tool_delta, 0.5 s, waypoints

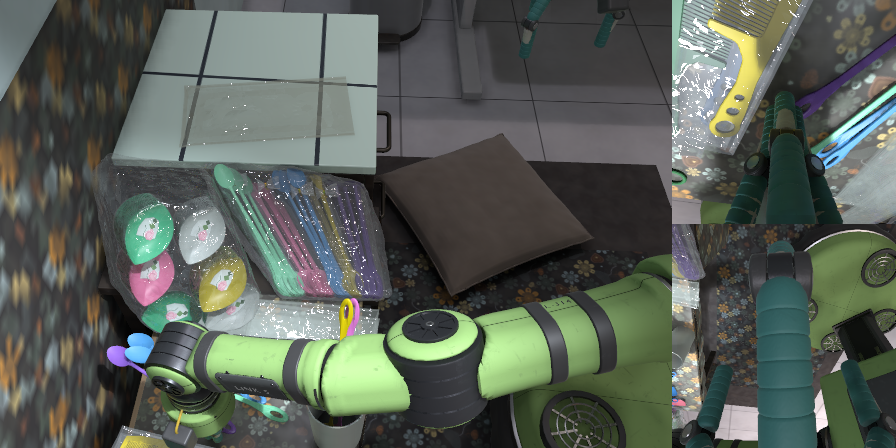R 273 492 683, 0 100 0, 74 0 67, 102. L -171 862 311, -1 100 0, -66 -1 75, 2. Camera 888, 0 79 61, 100 0 0

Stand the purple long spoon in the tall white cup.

R500500500500500500501 L488506506500500524540
